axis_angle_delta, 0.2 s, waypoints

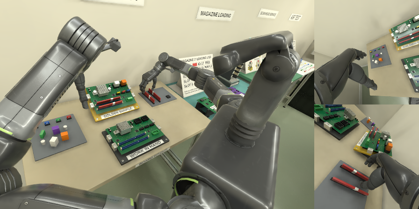R 567 -411 69, 1 5 -100, 29 95 5, 60, tips 15 9 124, 24 84 125, 6 84 125, -10 41 66, -22 39 60. L 462 142 323, 0 0 -100, -100 0 0, 96, tips 15 12 123, 21 -106 124, 4 -106 125, -13 -107 122, -28 -104 102. Camera 53 357 638, 39 -71 -59, -80 -58 16

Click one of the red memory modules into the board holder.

right position: -0.7 0.1 -0.8; rotation: 0.10 0.57 -0.81 0.1; gripper: 3.9; thumb: 0.0 1.2 0.0; index: 0.0 -1.2 0.0; middle: 0.0 -1.2 0.0; ring: 0.0 0.0 -0.1; little: 0.0 0.0 -0.1
left position: 0.0 0.0 0.0
